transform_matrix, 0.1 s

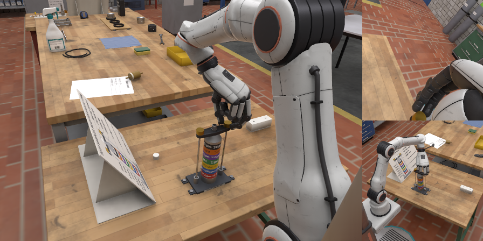R 531 -114 249, 0 0 -100, -71 -71 0, 20, tips 21 45 177, 33 85 178, 9 87 178, -14 57 94, -30 55 85. Base. Camera -100 295 725, 78 -30 -55, -34 -94 3
matrix: 0.706 -0.708 -0.002 0.531 -0.708 -0.706 0.003 -0.114 -0.004 -0.001 -1.000 0.249; gripper: 0.020; thumb: 0.021 0.045 0.177; index: 0.033 0.085 0.178; middle: 0.009 0.087 0.178; ring: -0.014 0.057 0.094; little: -0.030 0.055 0.085
base: 0.000 0.000 0.000

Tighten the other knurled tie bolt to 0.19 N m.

matrix: 0.684 -0.730 -0.003 0.532 -0.730 -0.684 0.003 -0.114 -0.004 0.000 -1.000 0.250; gripper: 0.016; thumb: 0.022 0.052 0.175; index: 0.033 0.084 0.177; middle: 0.009 0.084 0.177; ring: -0.014 0.057 0.093; little: -0.030 0.055 0.084
